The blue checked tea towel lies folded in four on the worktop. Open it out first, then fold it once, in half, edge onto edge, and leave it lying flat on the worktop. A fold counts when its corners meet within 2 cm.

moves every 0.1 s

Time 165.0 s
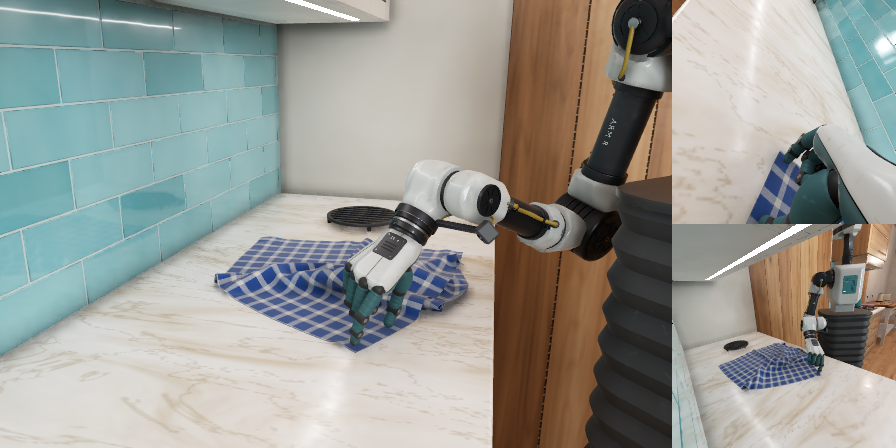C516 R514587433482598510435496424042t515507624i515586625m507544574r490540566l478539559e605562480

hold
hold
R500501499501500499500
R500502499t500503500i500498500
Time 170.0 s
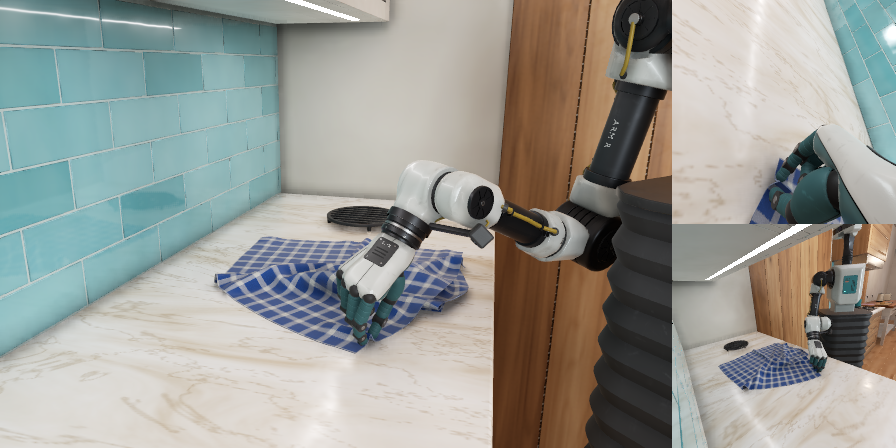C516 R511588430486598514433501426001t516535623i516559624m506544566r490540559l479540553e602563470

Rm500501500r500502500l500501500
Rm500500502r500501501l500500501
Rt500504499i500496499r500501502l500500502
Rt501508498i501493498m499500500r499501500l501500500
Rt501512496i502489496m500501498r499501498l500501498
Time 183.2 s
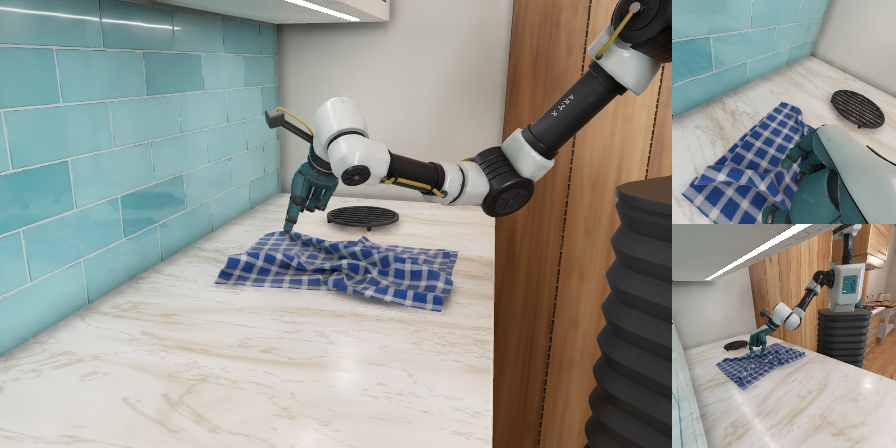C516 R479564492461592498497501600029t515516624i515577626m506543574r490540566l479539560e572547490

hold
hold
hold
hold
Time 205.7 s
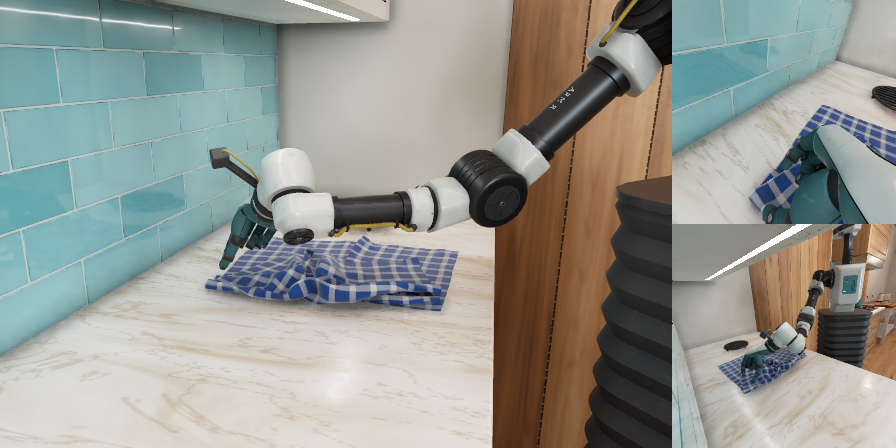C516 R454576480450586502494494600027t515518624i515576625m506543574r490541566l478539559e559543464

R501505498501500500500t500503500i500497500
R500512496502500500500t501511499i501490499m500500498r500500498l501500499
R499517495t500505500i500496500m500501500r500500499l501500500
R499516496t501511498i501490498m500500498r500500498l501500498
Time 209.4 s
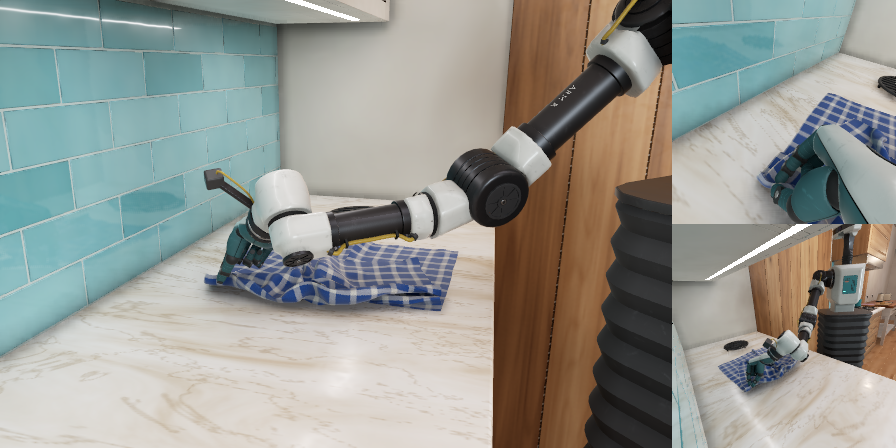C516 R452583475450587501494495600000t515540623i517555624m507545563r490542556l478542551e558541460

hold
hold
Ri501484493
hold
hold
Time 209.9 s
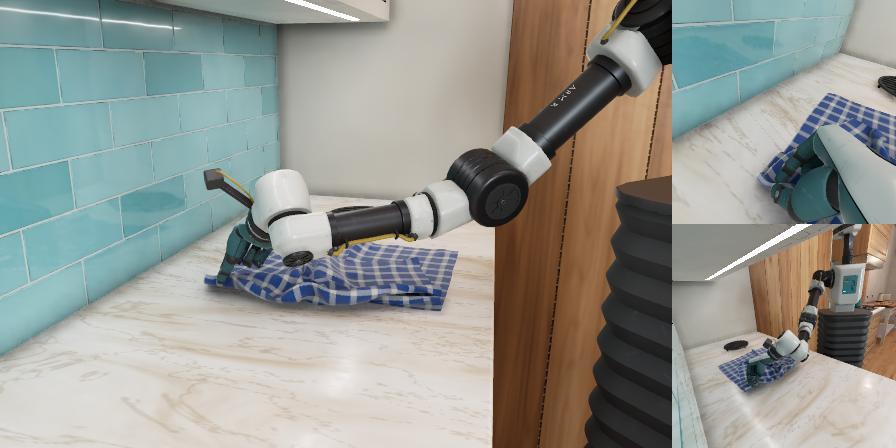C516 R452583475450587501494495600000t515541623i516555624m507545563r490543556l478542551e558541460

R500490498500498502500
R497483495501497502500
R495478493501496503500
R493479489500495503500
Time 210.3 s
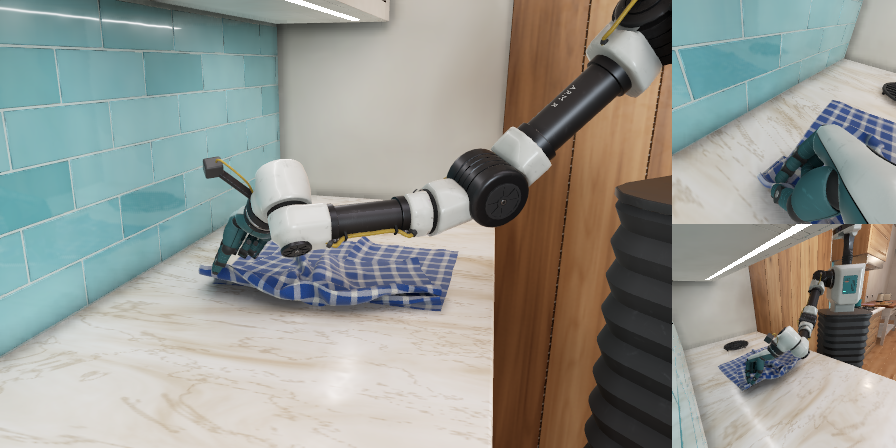C516 R450577473448585499490494599000t515541623i516555624m507545563r490543556l478542551e558541460

R492489485499493503500
R492499482498492503500
R494506483498493502500
R496507486498494502500
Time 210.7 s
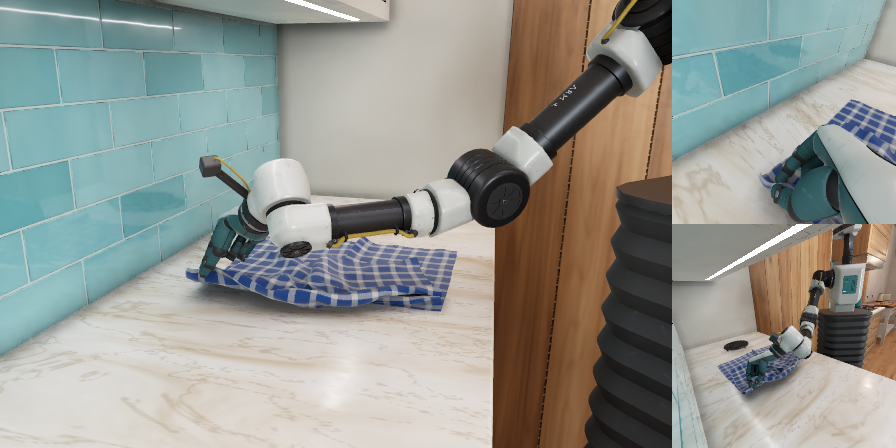C516 R446578467446584492480496598000t515541623i516555624m507545563r490543556l478542551e558541458

R498504492
hold
hold
hold
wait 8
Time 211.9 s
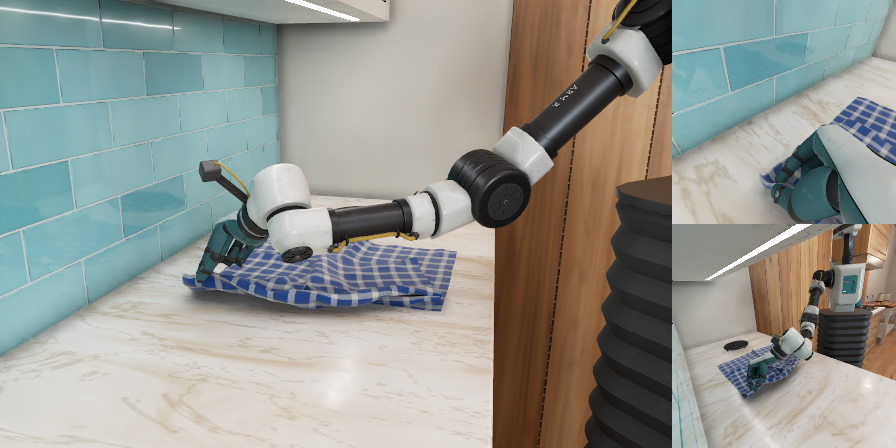C516 R446579465445583490478497598000t515541623i516555624m507545563r490543556l478542551e558541457

R500500493500498501500
R498502487500496502500
R496503483500495503500
R496502484499495503500
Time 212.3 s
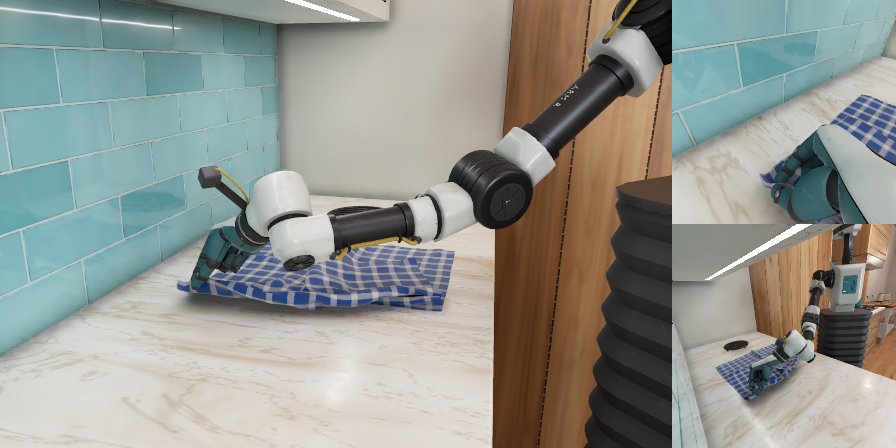C516 R444580460443582488473496596000t515541623i516555624m507545563r490543556l478542551e558541455

R499501490
hold
hold
R501497500
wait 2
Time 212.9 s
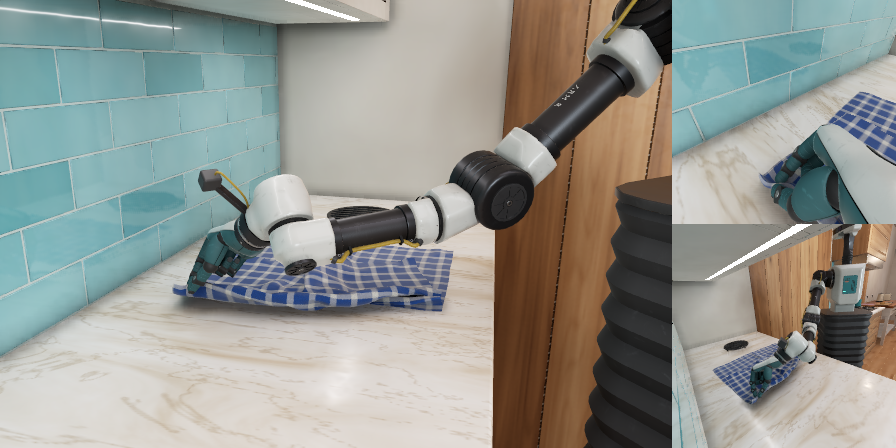C516 R444581459443581486472497596000t515541623i516555624m507545563r490543556l478542551e558541455

hold
R503504505500501499500
R504508512500502498500
R505507518500504497500
R505502521501505498500
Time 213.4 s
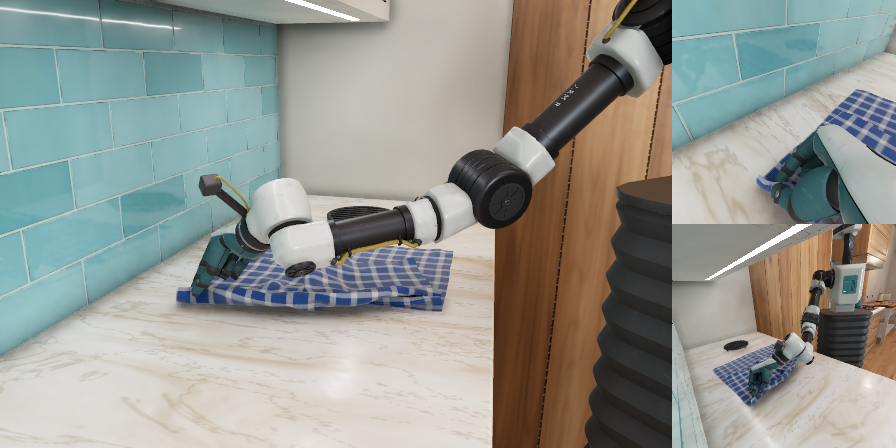C516 R445584463445582488474497597000t515541623i516555624m507545563r490543556l478542551e558541456

R505499521501505498500
R505498519501504498500
R504498511
hold
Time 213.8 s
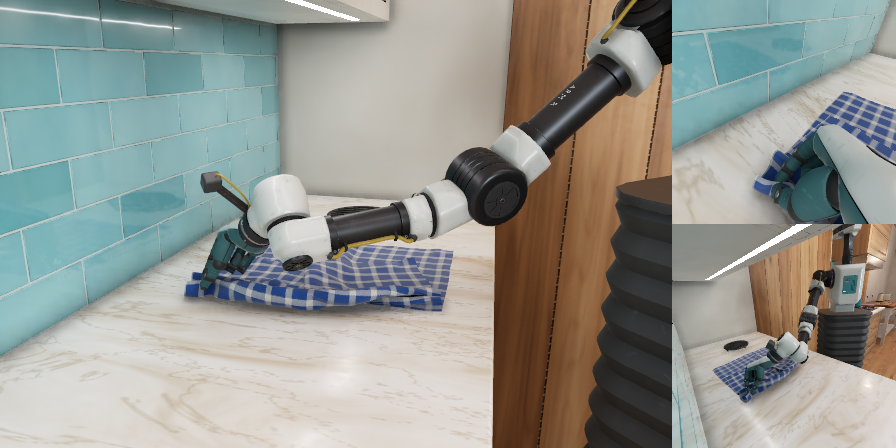C516 R446584470446584491480497598000t515541623i516555624m507545563r490543556l478542551e557541459

R502498500
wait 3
Rt502511495i502489495m500500502r500500501l500499501
Rt501500499i500499499m500500504r500497503
Rt500490501i499508501m500500506r500498506l501497506
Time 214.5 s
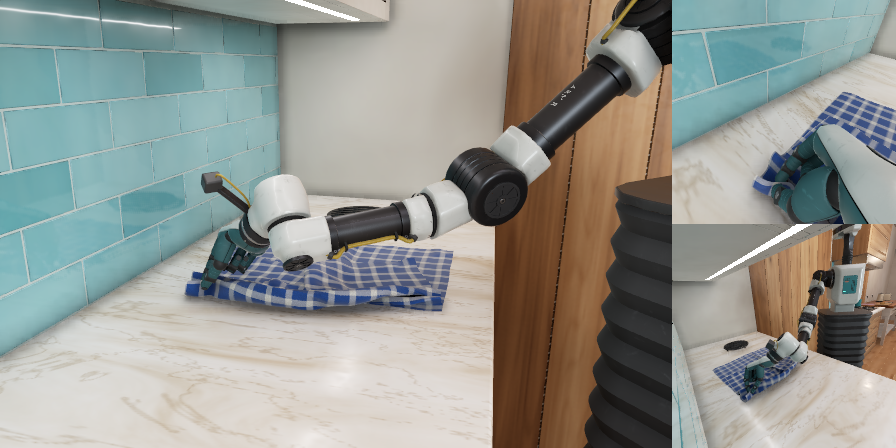C516 R446584471446584491480497598000t515540623i516555624m507545566r490541558l478541552e557541459

Rt500488502i498511502m499499508l501498507
Rt500488502r500500503
Rt500495500m500499504r500500502
Ri500501500m500500502r500500502l500500502
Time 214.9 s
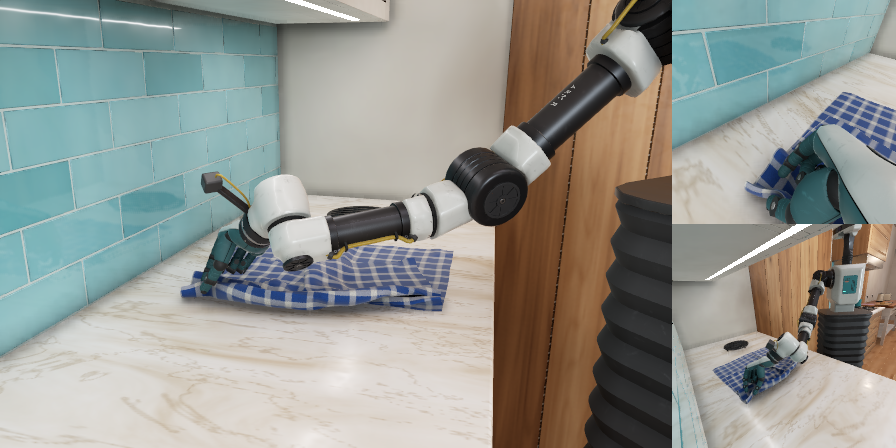C516 R446584471446584491480497598011t515528624i515565626m506544573r490540563l478539559e557541459

Rr500500502
Rr500500502
Rt500497501i500503500r500500502
R505489500501501500500t500492501i500508500
R511478501502502500500
R514465501503503501500t500495500
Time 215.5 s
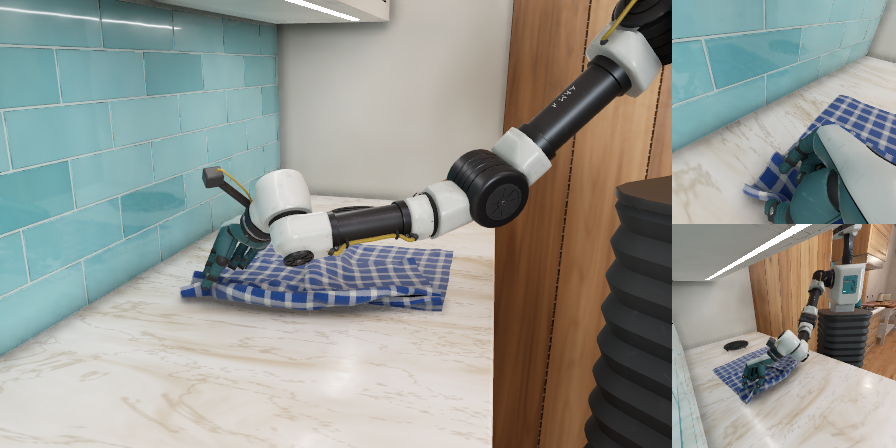C516 R448581471446584493481496598020t515522625i515572626m506544574r490540566l478539560e559542460

R514457501503503501500
R512453500503503502500
R509457500502503502500
R505470500502502502500
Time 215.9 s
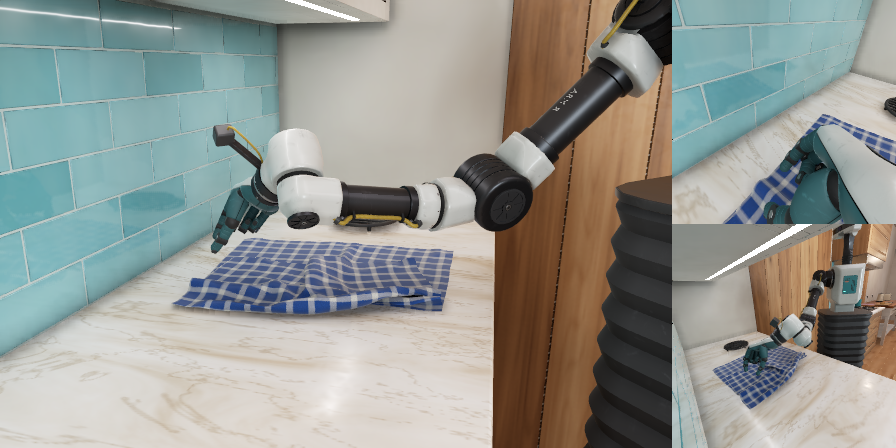C516 R452564471444583498485492599023t515521625i515573626m506544574r490540566l478539560e560544462

R502485500
hold
hold
hold
R502498502500499499500
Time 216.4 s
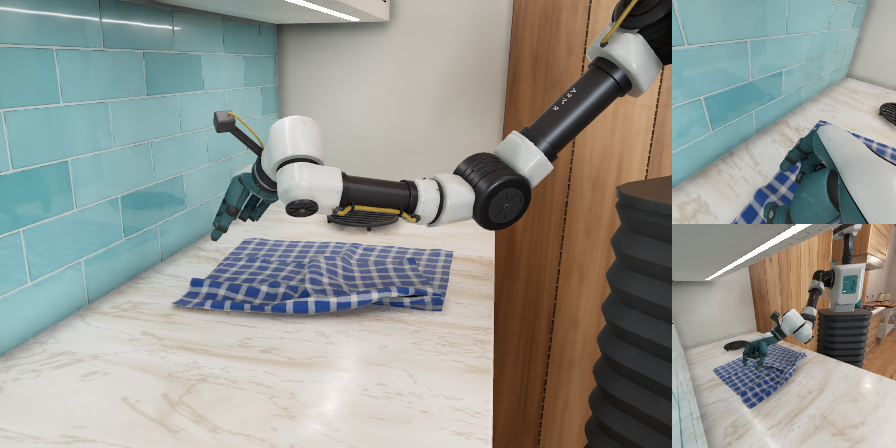C516 R452561471443582500486491599023t515521625i515573626m506544574r490540566l478539560e560543462

R503501515500494496500t500497500i500503500
R503505530501489493500
R504507541502485490500
R505507543502483490500
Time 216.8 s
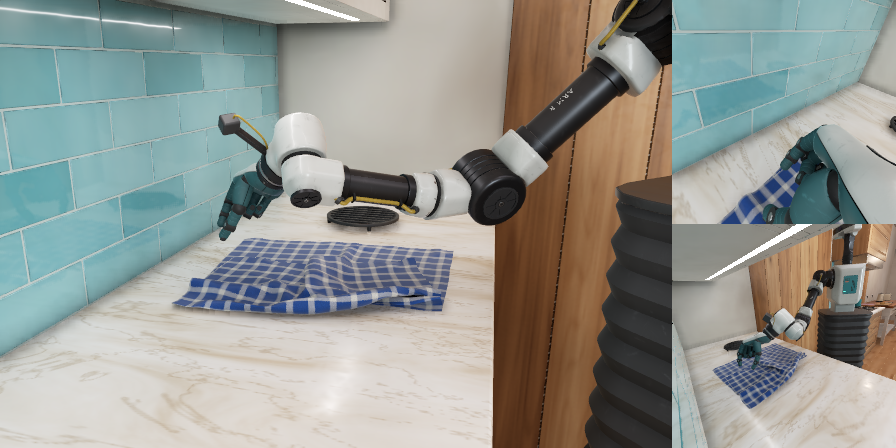C516 R453563481451587494473491596027t515518625i515576626m506544574r490540566l478539560e561543473

R505508544502482490500
R505509542502482490500
R504510542502482490500
R504511542501482491500
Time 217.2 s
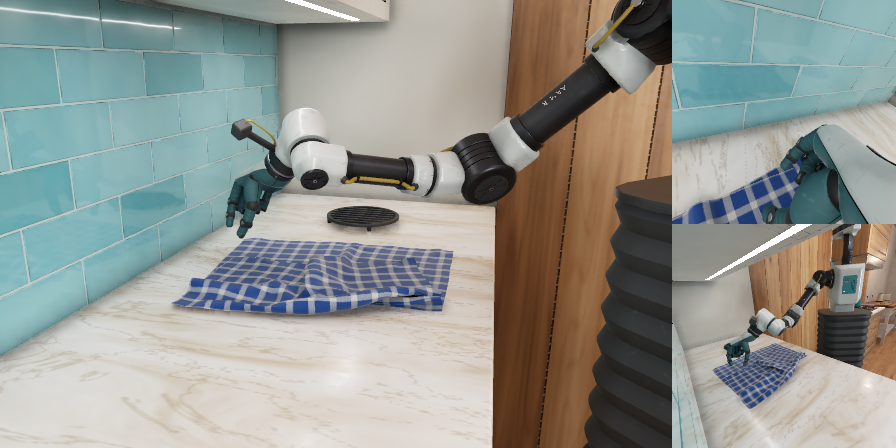C516 R455568498467593486448494586027t515518625i515576626m506544574r490540566l478539560e564539493

R504514541500482493500
R504515536499484494500
R504515531499486496500
R504512524499489498500
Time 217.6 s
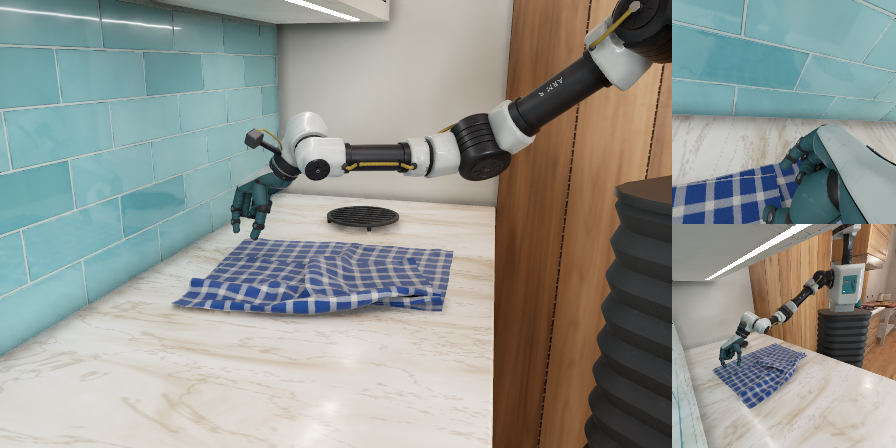C516 R457575513479596479430500571027t515518625i515576626m506544574r490540566l478539560e566532506

R503507513500494500500
hold
hold
R501498499500500500500
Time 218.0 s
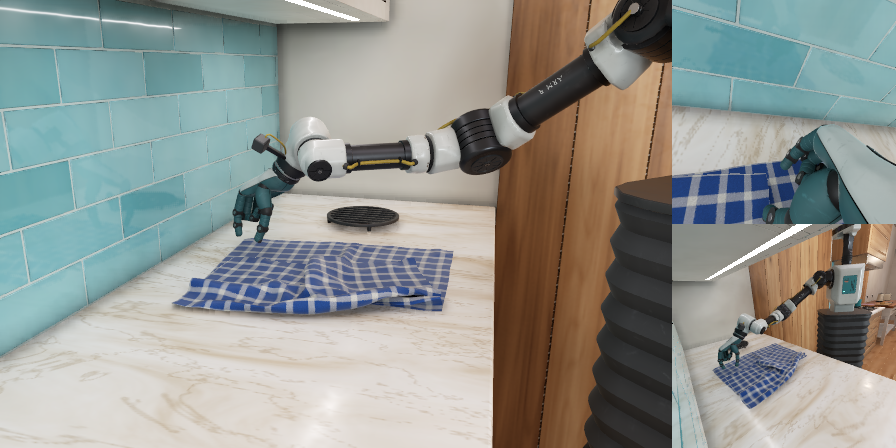C516 R457577517480596478426501567027t515518625i515576626m506544574r490540566l478539560e567531509

hold
hold
R500504495501500501500
R498512490
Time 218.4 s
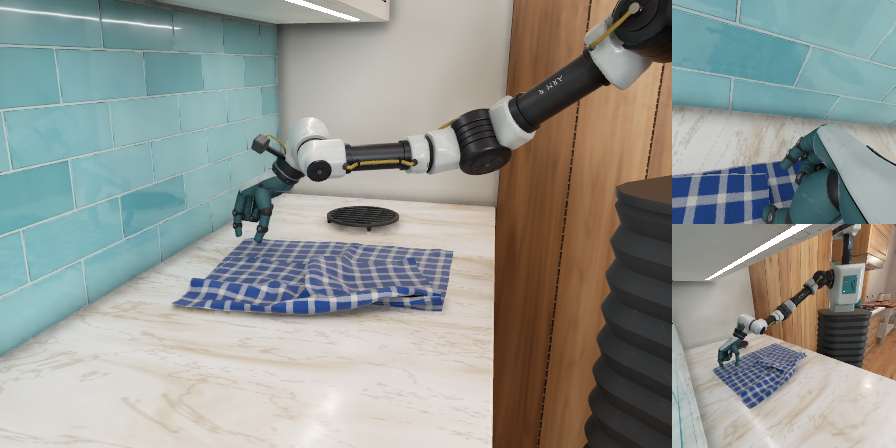C516 R457578517480596478426500567027t515518625i515576626m506544574r490540566l478539560e567531508

R497517487
R497516489
R499514493
R501511497
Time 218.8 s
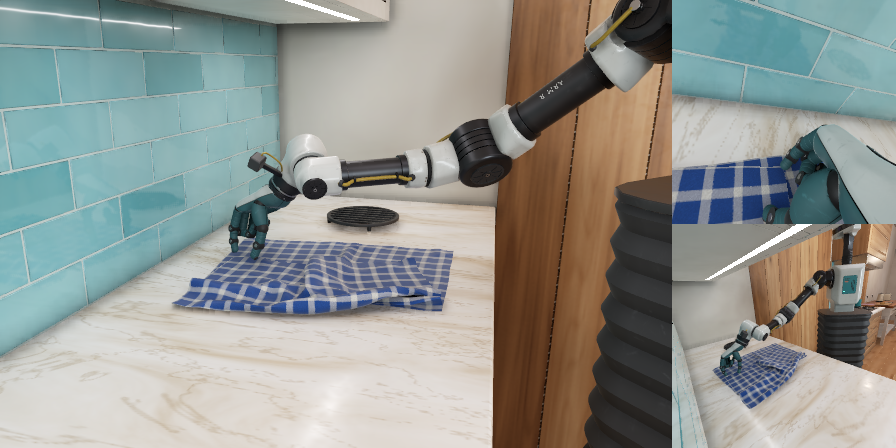C516 R455585513480596478426500567027t515518625i515576626m506544574r490540566l478539560e565535501

R502506499
R502503499
hold
hold
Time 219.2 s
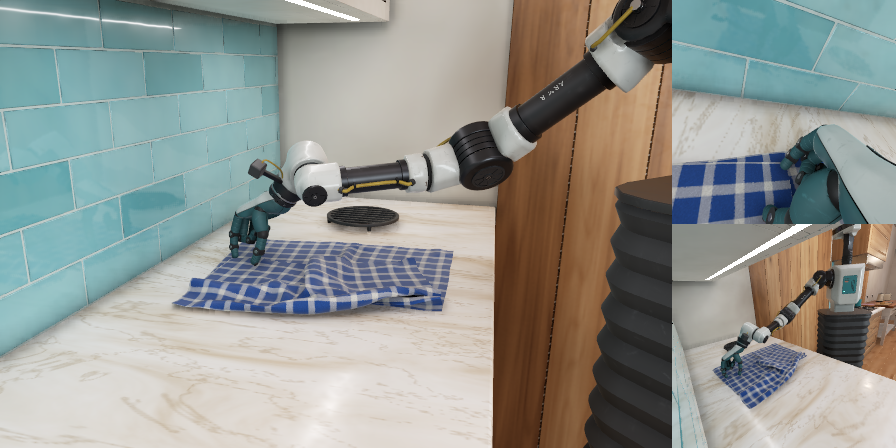C516 R456587513480596478426500567027t515518625i515576626m506544574r490540566l478539560e565536500

hold
Rt500501500i499498500
R502499499500500499500
Rt501502500
R502499498t501509499i501492499m500500499r500500499l501500499
R503499498t501515497i502485497m500500497r500500497l501500497
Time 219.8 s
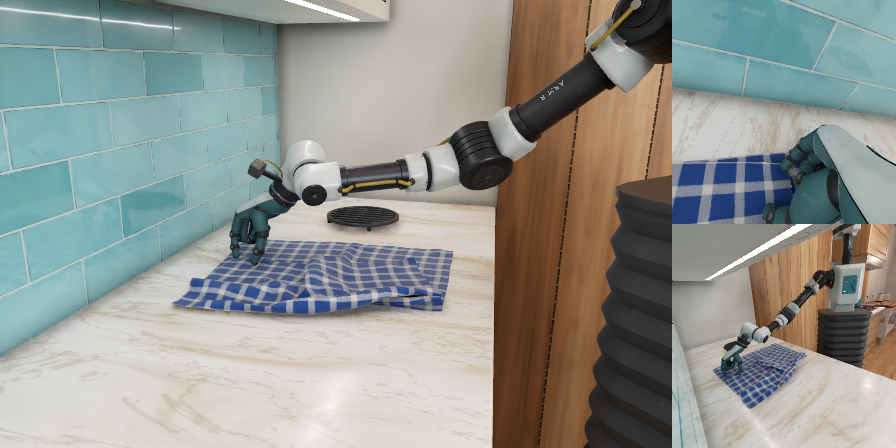C516 R456587512481596479426500567023t515521624i515574626m506544574r490540566l479539560e565536500

R503499497t502522494i503478494
R503498498t501514497i502486497m500500497r500500497l501500497
R502498498t500501501i500500501m500500497r500500497l501501497
R503497498t499494503i499507503m500500497
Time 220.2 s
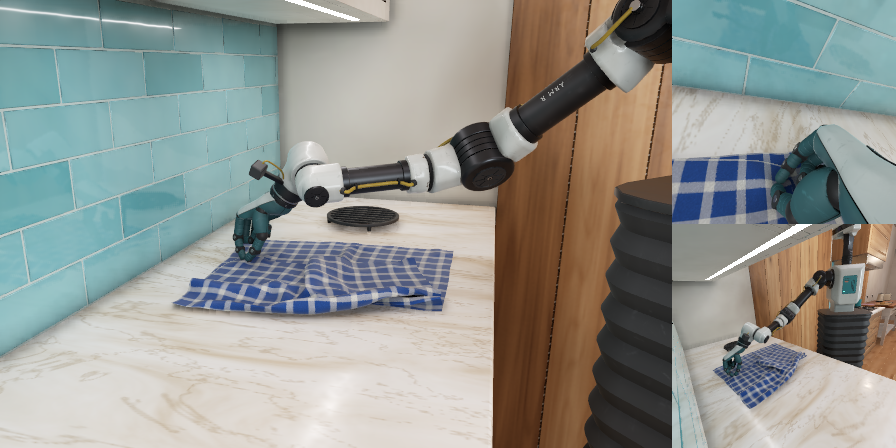C516 R456588512481596478426500567000t517539620i518555621m506544570r490540562l479539557e566536501

Rt498485503i497514503m500499504r500500502l500500502
Ri498510502m500500506l500499503
hold
Ri500503501r500500502l500500502
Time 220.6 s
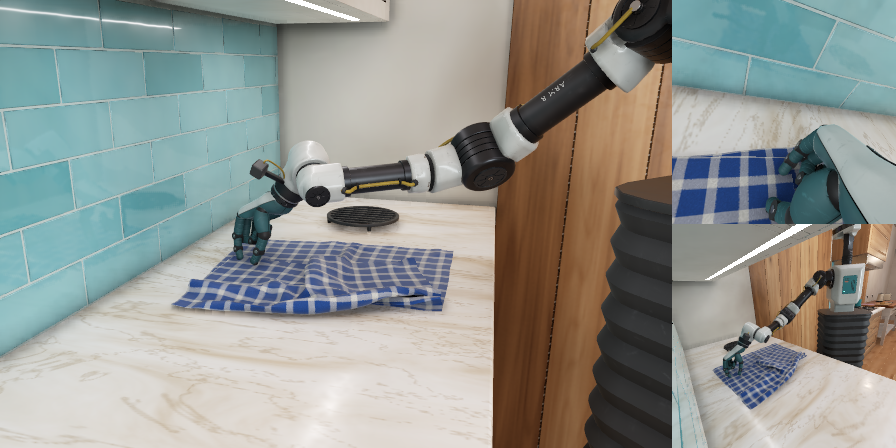C516 R457587511481596478426500567016t515525624i515568625m506543574r491540563l479539558e566536501

R501499500r500500502
hold
Ri499502500r499500501l500500501
R501499499
Rr500500501
R501493498501495500500
